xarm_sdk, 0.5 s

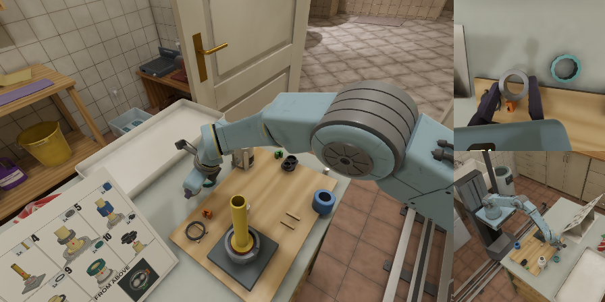R 793 34 72, 40 18 -90, 27 -96 -8, 47. Camera 411 306 603, 50 -54 -68, -79 -61 -9
arm.set_servo_cartesian([793.3, 34.2, 71.7, -175.2, -25.7, 13.3])
arm.set_gripper_position(551)

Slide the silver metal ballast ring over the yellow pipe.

arm.set_servo_cartesian([756.6, 27.0, 166.2, -175.7, -30.5, 24.4])
arm.set_gripper_position(436)
